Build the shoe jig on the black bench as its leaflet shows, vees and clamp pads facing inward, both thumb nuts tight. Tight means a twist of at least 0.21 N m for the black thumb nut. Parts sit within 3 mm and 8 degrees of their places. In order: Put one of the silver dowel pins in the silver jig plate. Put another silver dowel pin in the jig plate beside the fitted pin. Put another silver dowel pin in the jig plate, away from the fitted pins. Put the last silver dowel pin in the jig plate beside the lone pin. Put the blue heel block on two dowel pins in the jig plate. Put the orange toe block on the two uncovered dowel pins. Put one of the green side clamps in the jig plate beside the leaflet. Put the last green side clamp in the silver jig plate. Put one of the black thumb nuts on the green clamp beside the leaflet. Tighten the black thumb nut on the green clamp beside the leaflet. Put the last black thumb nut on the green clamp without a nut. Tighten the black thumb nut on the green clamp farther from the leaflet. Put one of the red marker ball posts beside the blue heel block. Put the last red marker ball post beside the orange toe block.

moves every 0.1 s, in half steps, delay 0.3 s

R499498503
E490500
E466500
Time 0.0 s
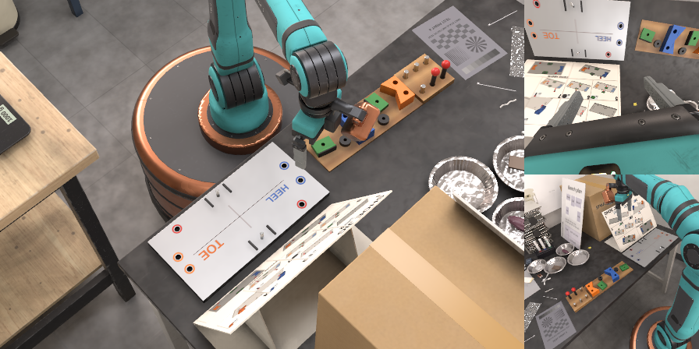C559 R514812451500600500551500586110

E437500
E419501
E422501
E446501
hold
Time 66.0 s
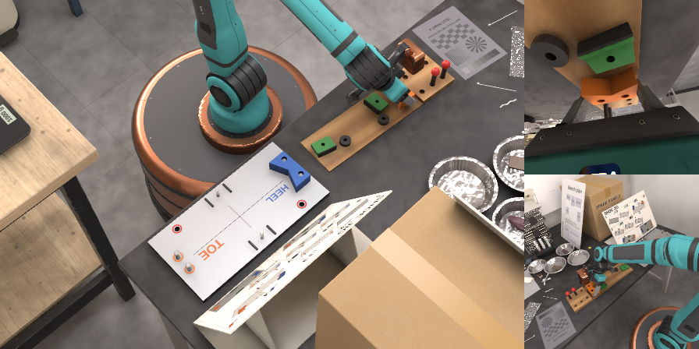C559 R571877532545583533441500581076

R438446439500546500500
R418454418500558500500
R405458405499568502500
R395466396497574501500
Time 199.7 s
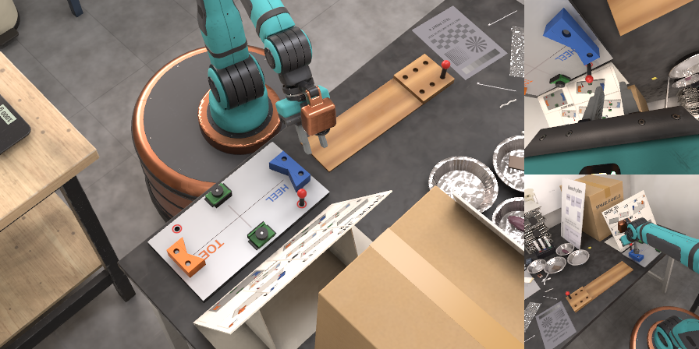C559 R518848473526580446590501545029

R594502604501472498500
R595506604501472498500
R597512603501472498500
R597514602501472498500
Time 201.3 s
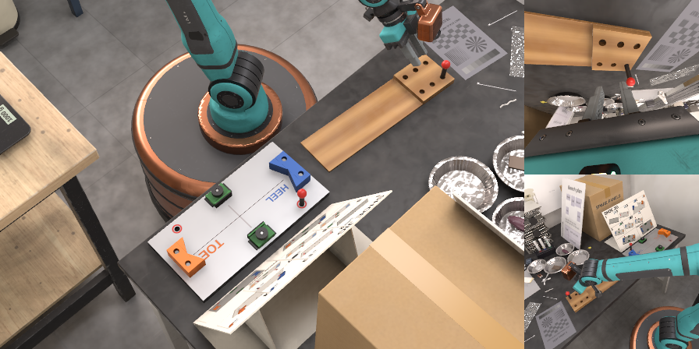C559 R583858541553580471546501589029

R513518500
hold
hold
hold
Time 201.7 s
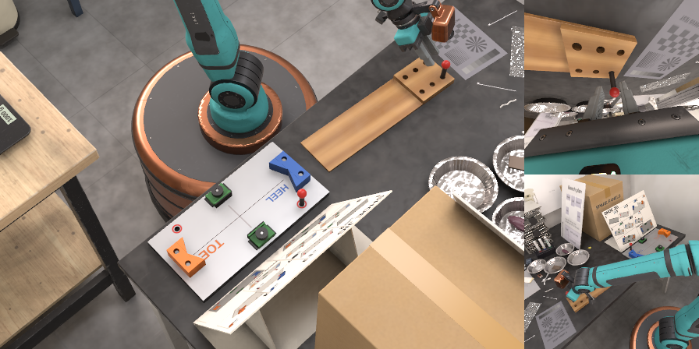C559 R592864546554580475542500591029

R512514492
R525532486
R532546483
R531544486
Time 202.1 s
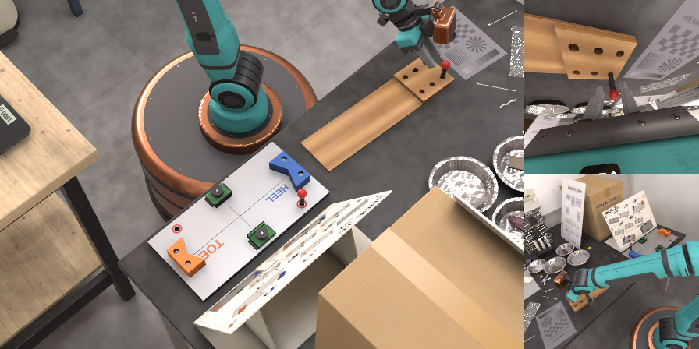C559 R592865546555580475542500591029

R522534490
R515522493
R507512497
hold
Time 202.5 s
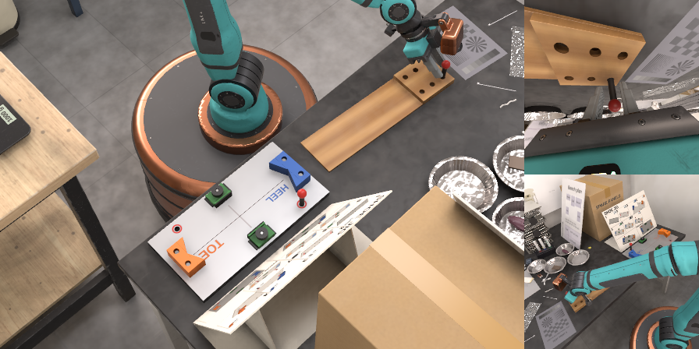C559 R598873543555580475542500591029

hold
R498496501500498500471
hold
hold
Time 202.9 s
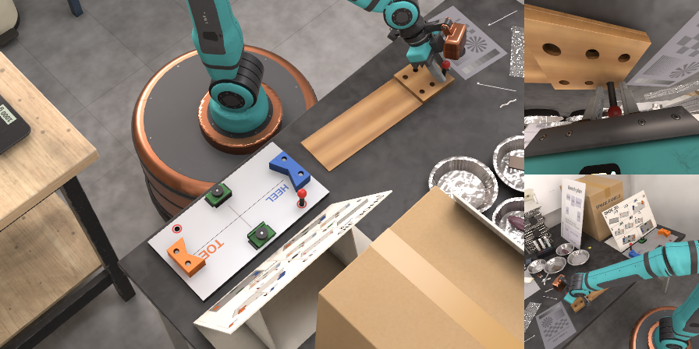C559 R600876542555580475542500591029

hold
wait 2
R498484501
R497468499
R491448495499502498500
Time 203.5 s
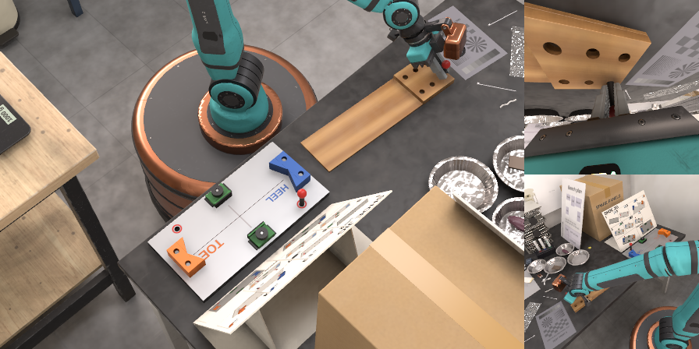C559 R600875542555580475541500591010

R482438488499504498500
R456438471500510500500
R431448455500518500500
R405458439500524500500
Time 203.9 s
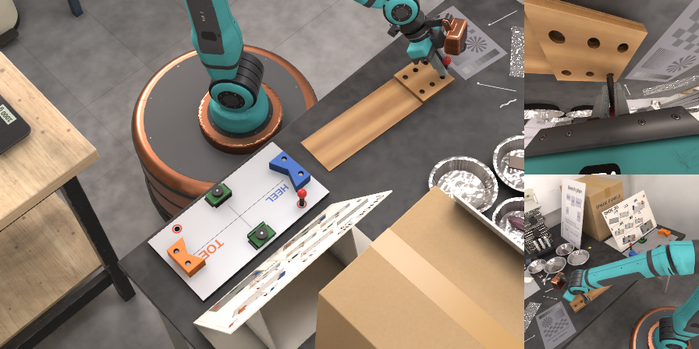C559 R599870542555580475541500591010

R392468430500526500500
R384474425500526500500
R385478423498528501500
R381484423498528501500
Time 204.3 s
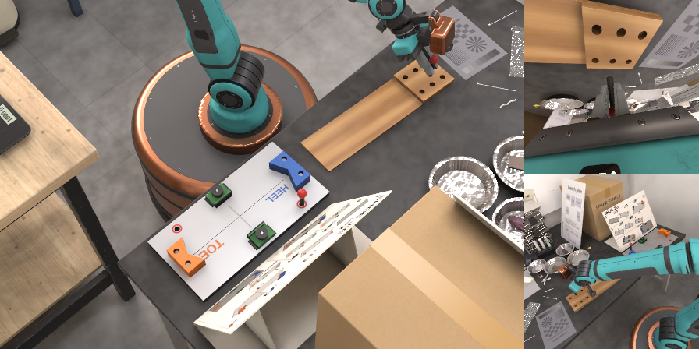C559 R587861534552580470551499586010

R382486423498530501500
R382488422498528501500
R381490423498528501500
R381492423499528501500
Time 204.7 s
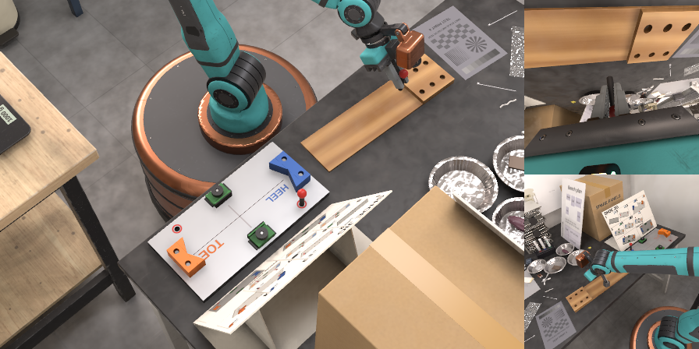C559 R567858520547580462564499577010

R379492423499530501500
R382494422499530501500
R382496423499530502500
R381498422499530502500
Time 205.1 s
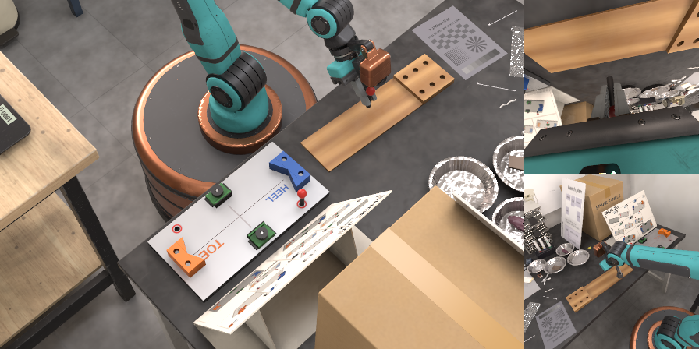C559 R546856506541580455575499566010

R380498424498530503500
R378498423498528503500
R381500422499528502500
R381500422499528502500
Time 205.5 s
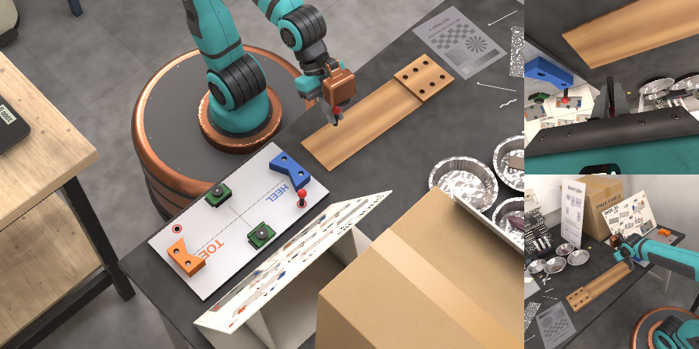C559 R526855493532580449586498552010

R379502423499530502500
R379504423499530502500
R379506423499530502500
R378508423499530502500
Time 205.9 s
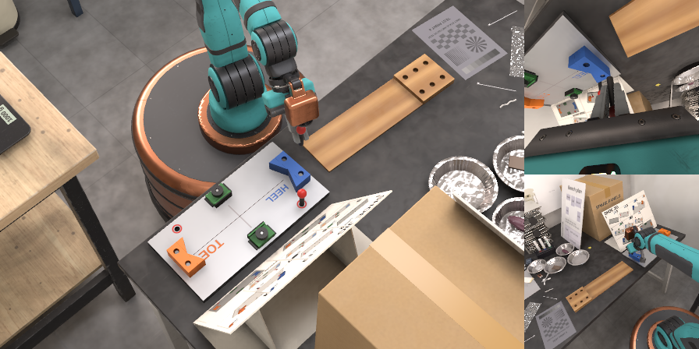C559 R505855480523580444593499537010

R378508423499530502500
R378508423500528502500
R380510425500528502500
R379514426500528502500
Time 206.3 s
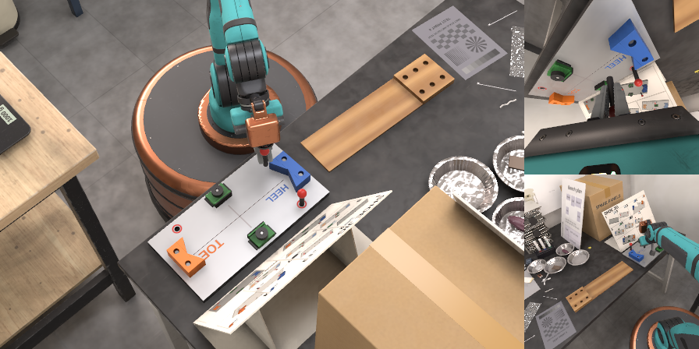C559 R485856466513580441598499520010

R379516425500530502500
R380520427500528502500
R383522428500528502500
R392526435498526502500
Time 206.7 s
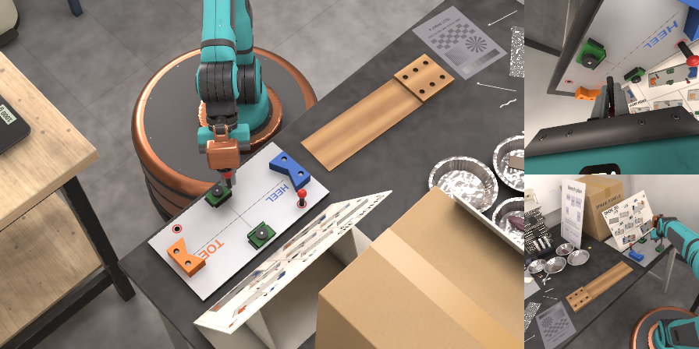C559 R464858453504580440600499504010

R406530444498522502500
R427536457498518502500
R447540469500512502500
R469540483500508502500
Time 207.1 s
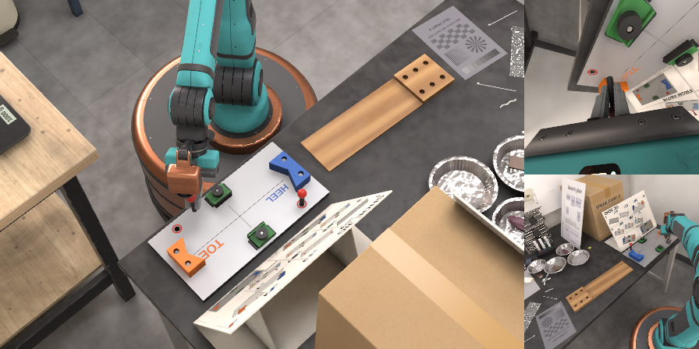C559 R445863441494580440599499488010

R486534492
R496520501
hold
hold
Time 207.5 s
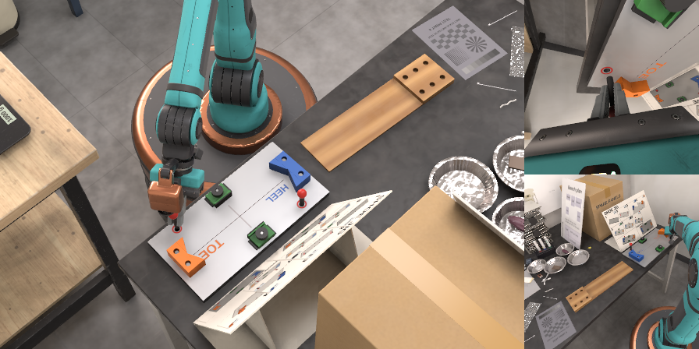C559 R436870436489580441598500481010

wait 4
R501498504
hold
hold
hold
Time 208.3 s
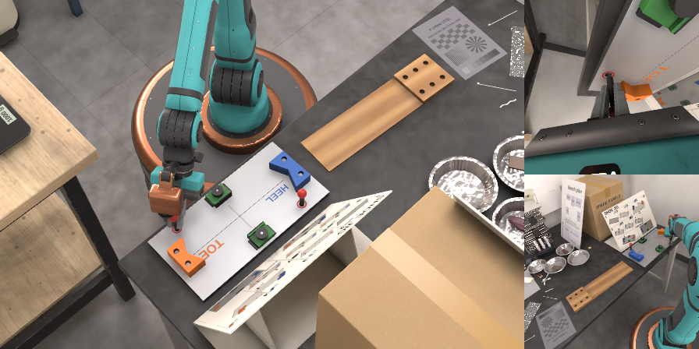C559 R436872436488580441598500481010

hold
R497498505
R497500507
R497504507
R499508504
R498510502
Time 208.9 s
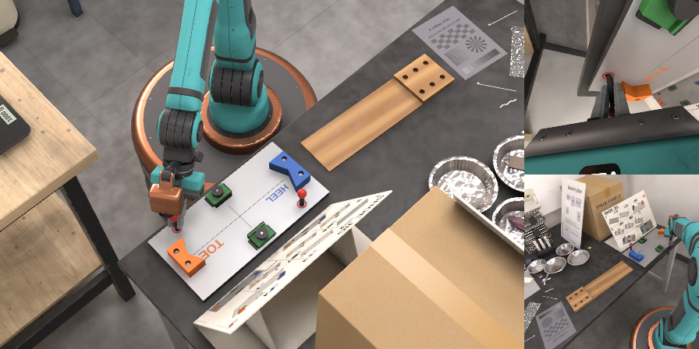C559 R436872436488580441598500481010

R498510502
R498512502
R500512502
R500508502
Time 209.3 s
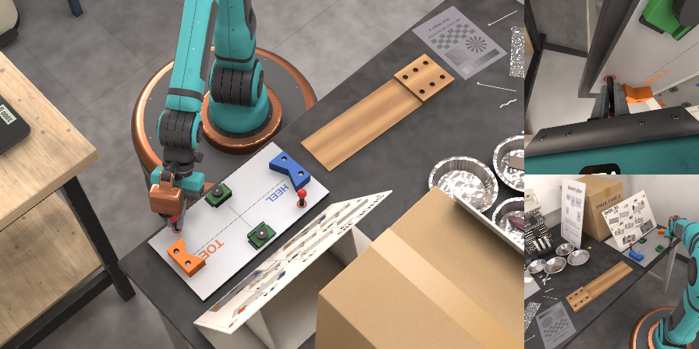C559 R436874436488580441598500481010

R500504502
hold
hold
R498500502500500500518
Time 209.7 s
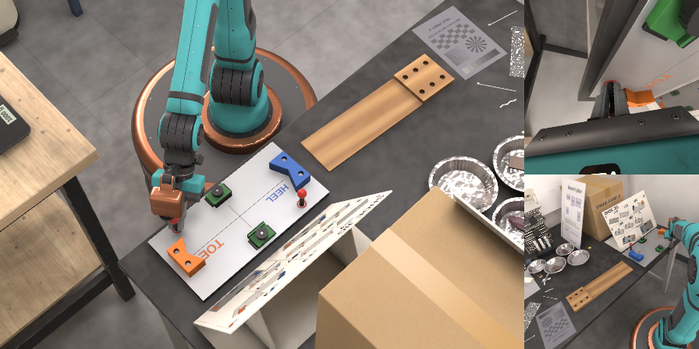C559 R436876436488580441598500481010

hold
hold
hold
hold
hold
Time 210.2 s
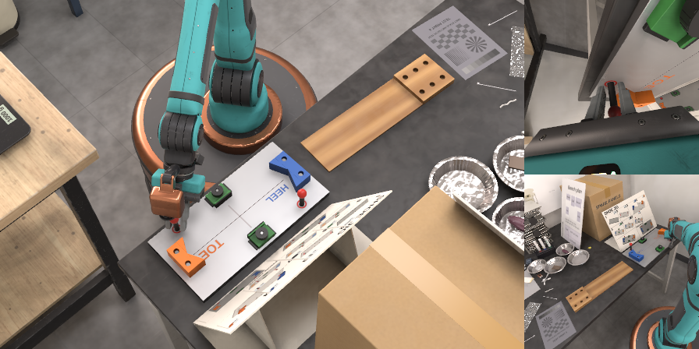C559 R435876436488580441598500481028

R502486510
R504474518500500498500
R506456529
R507440533
R506420529500498500500
R507402523500496500500
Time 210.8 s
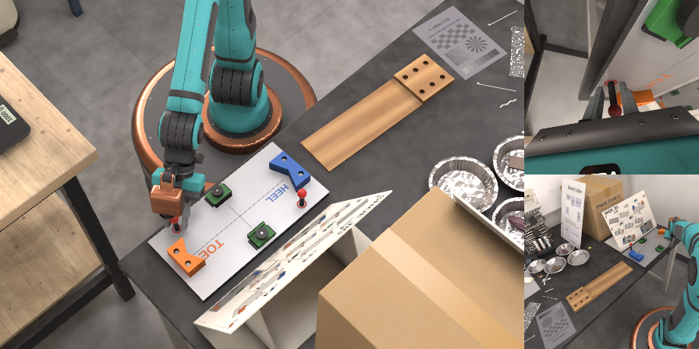C559 R436875437488580441598500481028

R511386522500490500500
R517380525502482500540
R528386534502472500540
R536402539502464500540
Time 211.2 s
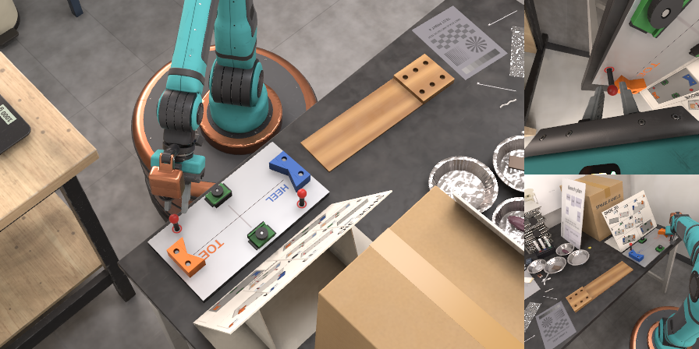C559 R437862442489580441598500482028

R543426544502458500526
R544450542504456500500
R543474541504456500500
R542488540504456500500
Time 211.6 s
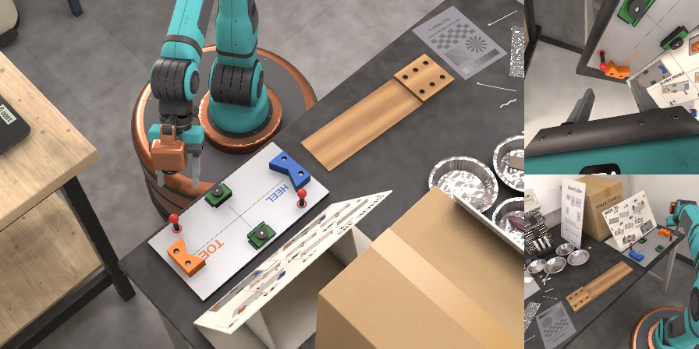C559 R441843447498581441600500496072

R542498539504456499500
R542504540504454499500
R541508537504456501500
R538508536504458501500
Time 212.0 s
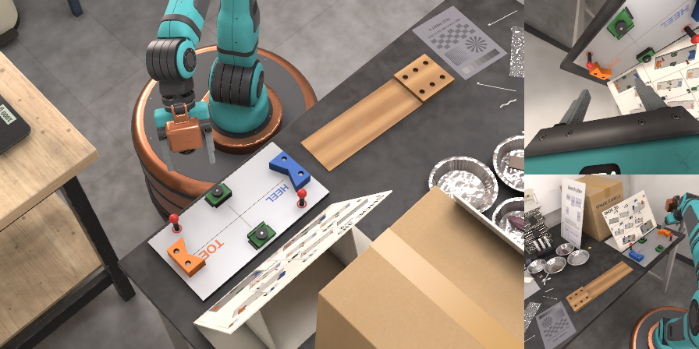C559 R449836455513582444597500522080

R529498527504468502500
R516490517503480499500
R506488509
hold
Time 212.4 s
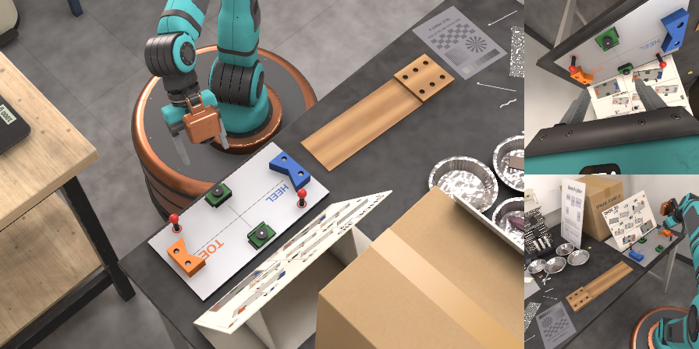C559 R457837461526583451588501548080

R499496502
hold
hold
hold
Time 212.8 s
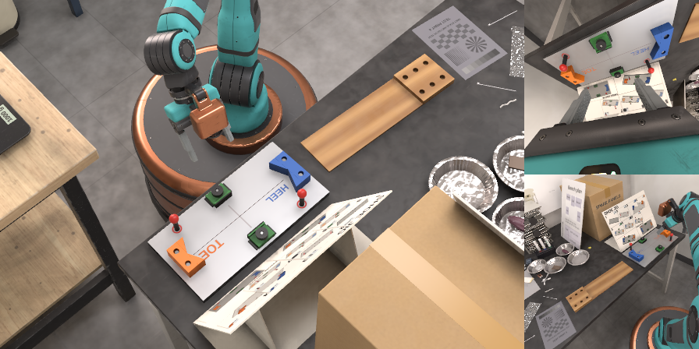C559 R459836464530584454583500555080

hold
R497498501
hold
hold
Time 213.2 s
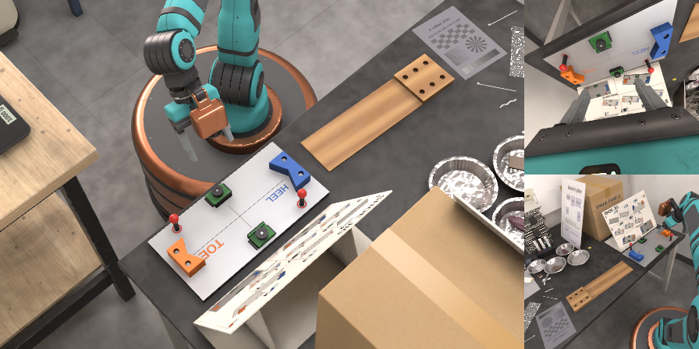C559 R459836463530584454583500555080

hold
hold
hold
hold
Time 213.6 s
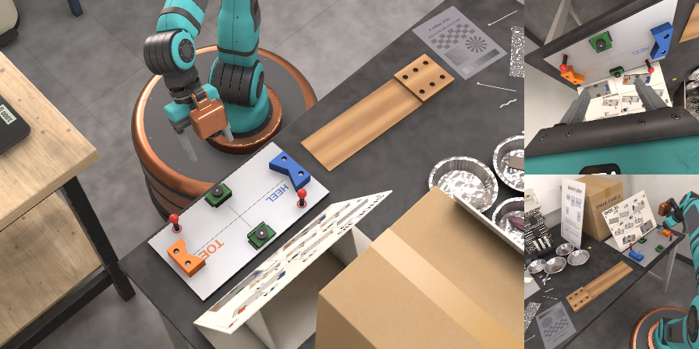C559 R459836463530584454583500555080

done
